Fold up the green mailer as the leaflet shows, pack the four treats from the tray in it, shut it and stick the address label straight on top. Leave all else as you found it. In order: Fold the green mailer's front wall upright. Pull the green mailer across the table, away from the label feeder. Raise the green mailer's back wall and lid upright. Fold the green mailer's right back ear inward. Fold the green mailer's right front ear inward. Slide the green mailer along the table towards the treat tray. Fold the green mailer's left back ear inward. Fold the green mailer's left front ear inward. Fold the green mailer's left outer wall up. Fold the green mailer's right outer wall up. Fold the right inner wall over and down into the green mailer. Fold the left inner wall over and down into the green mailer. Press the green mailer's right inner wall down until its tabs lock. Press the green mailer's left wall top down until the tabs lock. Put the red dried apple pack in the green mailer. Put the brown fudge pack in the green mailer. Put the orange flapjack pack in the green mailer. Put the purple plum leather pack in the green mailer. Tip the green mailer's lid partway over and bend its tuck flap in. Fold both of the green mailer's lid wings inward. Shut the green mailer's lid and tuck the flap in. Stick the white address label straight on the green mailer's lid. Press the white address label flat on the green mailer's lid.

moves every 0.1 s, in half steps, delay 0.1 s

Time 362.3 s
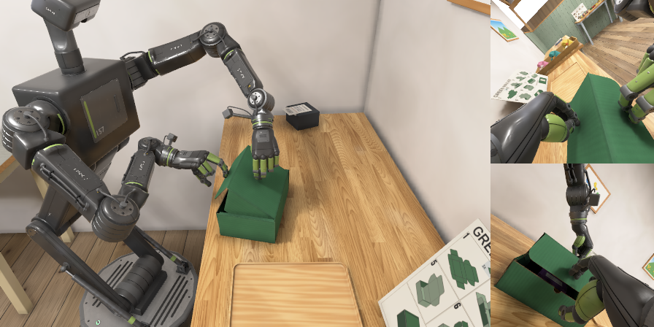C533 R469658471560579485576438480059t515509624i524584625m507583625r490540566l479539559e415638407 L502651461500599488499512599000t515444617i523451622m505457617r490460566l479461559e471573549

R500498500 L498500501
R500500500500502500500 L501502504
R502504499499502498500 L503504508
R503506498 L506506513
R504508499501500497500i500503499 L508506516
R504510499499500496500 L507508514
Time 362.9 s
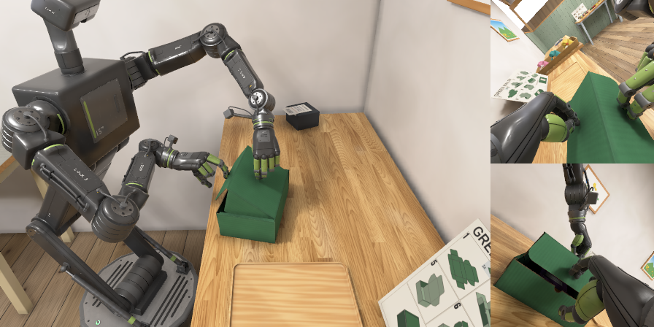C533 R470659471561578484575437480060t515509624i524584625m506585625r490540566l479539559e415639407 L503651463500599488499512599000t515444617i523451623m505457617r490460566l479461559e471573550

R504512499 L504506509
R506512498499500496500i500503500 L501506504
R506512498498500494500 L499504503
R506512498498500494500i500502501 L498504501
R508512497498500494500 L497504502
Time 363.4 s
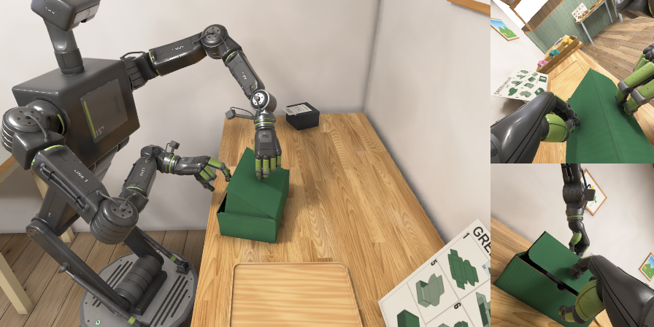C533 R471662471565574484572433481060t515509624i523585625m506584625r490540566l479539559e413640407 L504653464500599488498512599000t515444617i523451623m505457617r490460566l479461559e472575551

R508510497498500494500
R505506497499502496500
Rm500499500e504496499
Rm500499500
R502498499
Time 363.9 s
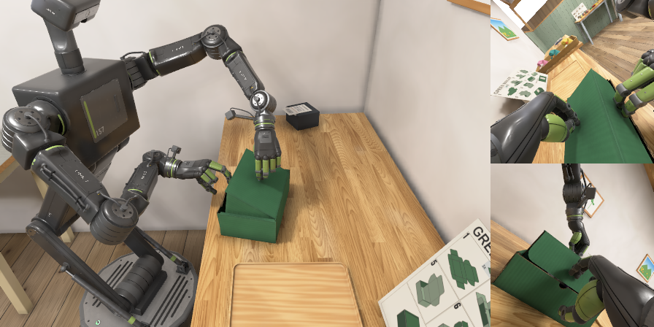C533 R472664471568571483569430482060t515509624i523584625m506585625r490540566l479539559e413641407 L504653465500599488498512599000t515444617i523451623m505457617r490460566l479461559e472575552

Ri501503500
hold
R499504498500500500500 L496502501
R499510498 L494504499
R500512500499500498500 L493506500
R498510501 L493504500
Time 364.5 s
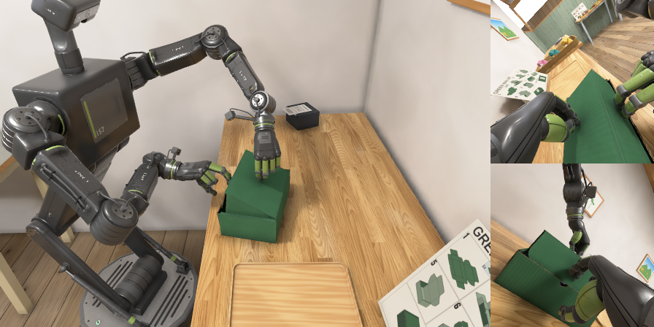C533 R472666470568571483569430482060t515509624i524584625m506584625r490540566l479539559e413641407 L504654465500599488498512599000t515444617i523451623m505457617r490460566l479461559e472575552

R498506501
L496502501
hold
hold
R496496501 L499500498
R489494502i500503500
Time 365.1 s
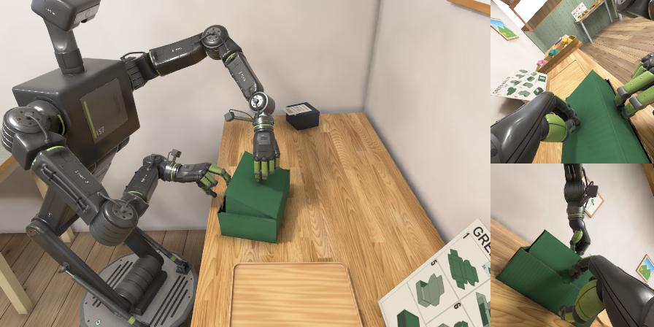C533 R472667470569571482568429482060t515509624i524584625m506584625r490540566l479539559e412642408 L503655465500599488498512599000t515444617i523451623m505457617r490460566l479461559e472575552

R483492504 L502500499
R479490505i500499500 L500502500
R477486501i500498500 L497504499
R477484498i500497500e491506497 L494508502
R481482496 L491512501
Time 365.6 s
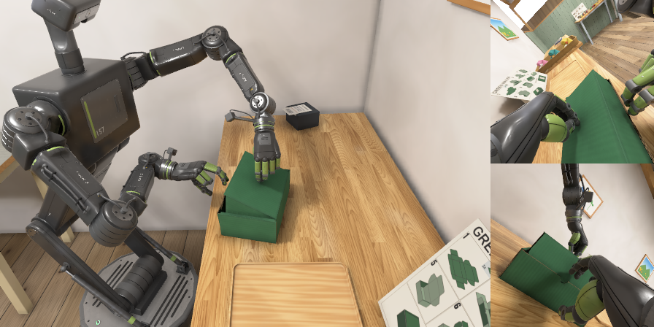C533 R468665471568571482568429482061t515509624i524586625m506584625r490540566l479539559e412643408 L504655465500599488498512599000t515444617i523451622m505457617r490460566l479461559e472576552

R484480494e486510493 L488516503
R489480491 L486522504
R492480491e486510493 L491514501
R493478493 L491512501
R492478491e487508492 L491512501
